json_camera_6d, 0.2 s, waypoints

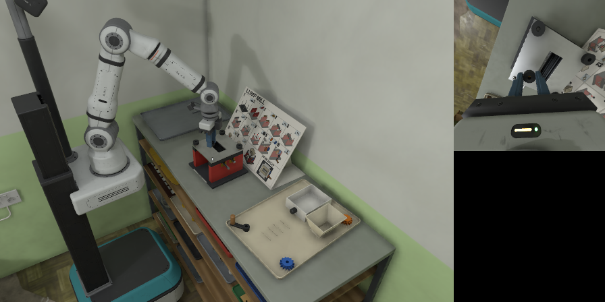R -64 -37 1452, 1 80 60, 40 -55 73, 25. Base. Camera 1018, 0 -80 -60
{"arm": {"position": [-0.064, -0.037, 1.452], "rotation": [-0.917, -0.236, 0.322, 0.399, -0.553, 0.731], "gripper": 0.025}, "base": [0.000, 0.000, 0.000]}

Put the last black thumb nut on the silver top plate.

{"arm": {"position": [-0.058, -0.006, 1.424], "rotation": [-0.918, -0.233, 0.322, 0.397, -0.546, 0.737], "gripper": 0.000}, "base": [0.000, 0.000, 0.000]}
